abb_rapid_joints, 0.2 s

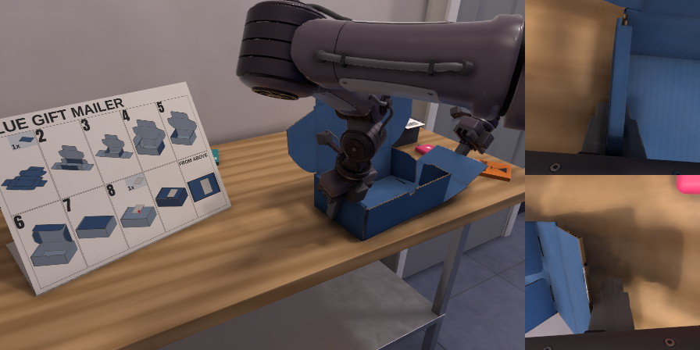R joints 90 54 -121 74 -41 44 -61, 529 -270 35, -2 63 -77, 2 -77 -63, 0. L joints 91 35 -115 102 -54 -21 -24, 515 122 25, 33 -6 -94, 3 -100 7, 9. Torso joints 780. Base. Camera -60 627 498, 77 -43 -46, -49 -87 1
T_ROB_R: MoveAbsJ [90.0,54.1,-121.2,74.4,-41.1,43.8,-60.6], vmax, fine, tool0;
T_ROB_R: g_MoveTo 0.0;
T_ROB_L: MoveAbsJ [90.8,35.4,-115.3,102.4,-53.8,-21.0,-24.4], vmax, fine, tool0;
T_ROB_L: g_MoveTo 8.8;
Set_torso [779.5];
Set_base [0.0,0.0,0.0];

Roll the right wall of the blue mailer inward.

T_ROB_R: MoveAbsJ [91.2,54.4,-120.8,76.6,-42.2,42.0,-59.4], vmax, fine, tool0;
T_ROB_L: MoveAbsJ [90.8,32.2,-115.6,101.5,-57.1,-23.2,-22.0], vmax, fine, tool0;
T_ROB_L: g_MoveTo 0.0;
